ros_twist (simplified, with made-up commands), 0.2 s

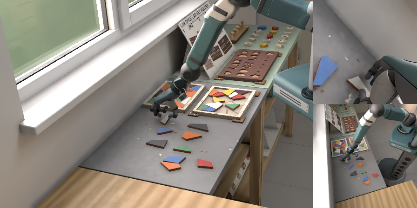R 485 453 13, 3 -3 -100, 66 75 0, 15, tips 17 26 106, 17 69 107, 6 44 74. Base. Camera -1030 974 866, 85 -28 -44, -34 -94 -8

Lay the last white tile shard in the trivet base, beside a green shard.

twist: {linear: {x: 0.000, y: -0.003, z: -0.013}, angular: {x: 0.23, y: 0.22, z: -0.43}}
gripper: {position: 0.016}
thumb: {thumb_x: 0.000, thumb_y: 0.000, thumb_z: 0.000}
index: {index_x: 0.000, index_y: 0.000, index_z: 0.000}
middle: {middle_x: 0.000, middle_y: 0.000, middle_z: 0.000}
cmd_vel: {linear: {x: 0.000, y: 0.000}, angular: {z: 0.00}}
